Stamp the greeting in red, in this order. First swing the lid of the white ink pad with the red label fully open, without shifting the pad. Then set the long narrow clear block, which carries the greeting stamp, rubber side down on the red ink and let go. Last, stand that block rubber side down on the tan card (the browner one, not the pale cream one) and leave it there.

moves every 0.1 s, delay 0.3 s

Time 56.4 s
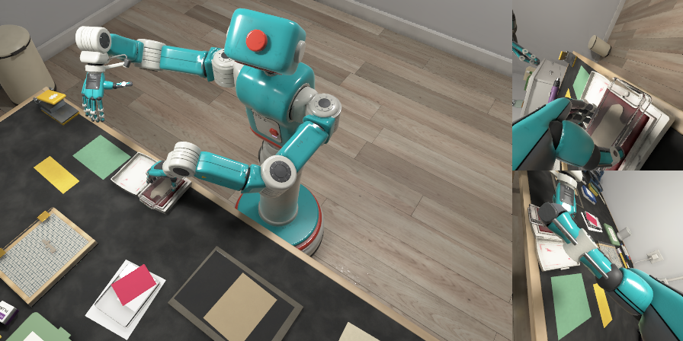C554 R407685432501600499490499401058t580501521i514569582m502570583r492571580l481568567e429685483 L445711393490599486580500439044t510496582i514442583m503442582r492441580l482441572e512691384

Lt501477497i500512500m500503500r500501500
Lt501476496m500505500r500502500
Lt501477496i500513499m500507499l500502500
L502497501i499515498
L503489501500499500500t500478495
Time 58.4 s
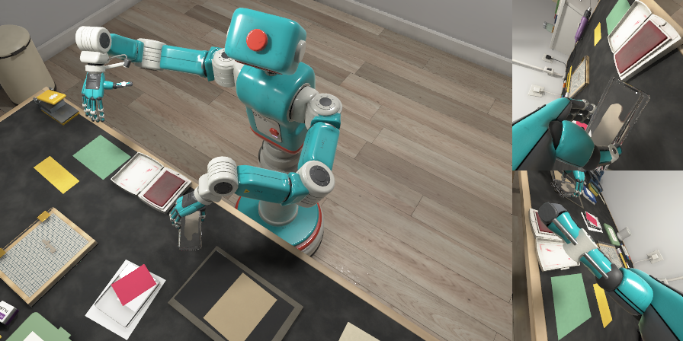C554 R407685432501600499490499401058t580501521i514569582m502570583r492571580l481568567e429684483 L465701361500599484600500504039t510493582i513444582m503444583r492442581l481448572e531685376

L522499468500481500500
L521500469500481500500
L521501469500481500500t502477496
L521502469500481500500
L522504469500481500500
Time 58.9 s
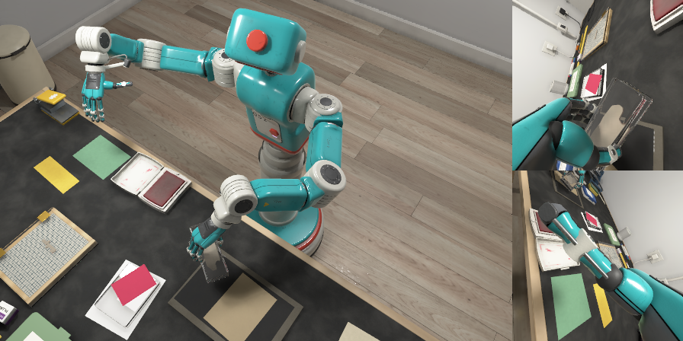C554 R407685432501600499490499401058t580501521i514569582m502570583r492571580l481568567e429685483 L476701343506599485592500539039t508493582i514444583m503444583r492442581l481448572e537684375

L523507470500483500500
L521512473499486500500
L518515477499489500500
L514515483500492500500
L510511489500495500500
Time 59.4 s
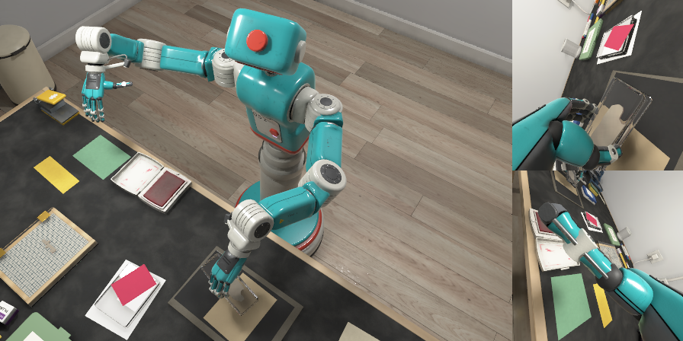C554 R407685432501600499490499401058t580501521i514569582m502570583r492571580l481568567e429685483 L487704326510599489575500567039t509493582i514444583m503444583r492442581l481448572e537683375

L505505495t503477495i499512499
L503501500
hold
hold
hold
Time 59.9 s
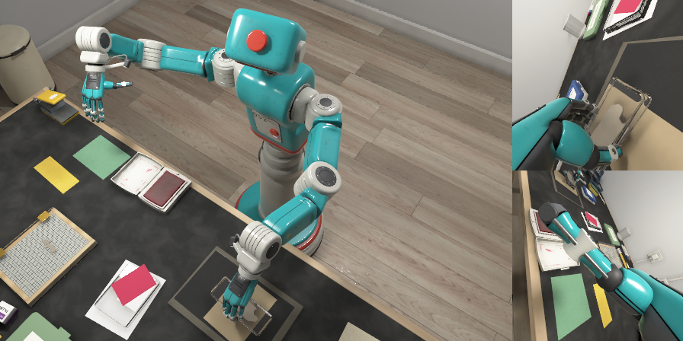C554 R407685432501600499490500401058t580501521i514569582m502570583r492571580l481568567e429685483 L492710318512599490567500574039t510493582i514444583m503444583r492442581l481448572e535685375

Lt500478496i500514499r501503500
hold
L501500504
hold
hold
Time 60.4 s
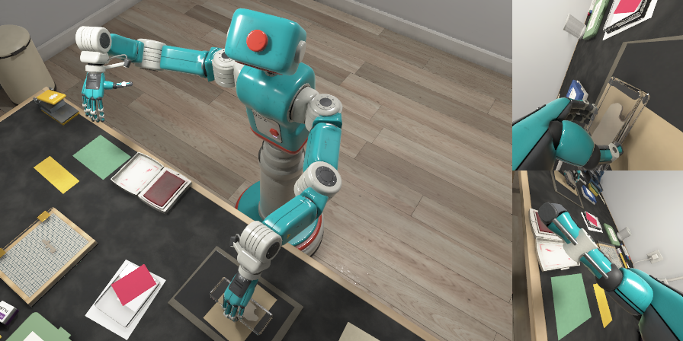C554 R407685432501600499490500401058t580501521i514569582m502570583r492571580l481568567e429685483 L492710318512599490567500574039t511493582i514443583m503444583r492442581l481448572e535685375

hold
L500502503
L500506504t499477495i500513499
L500506503
L501505502500501501500
L501504503
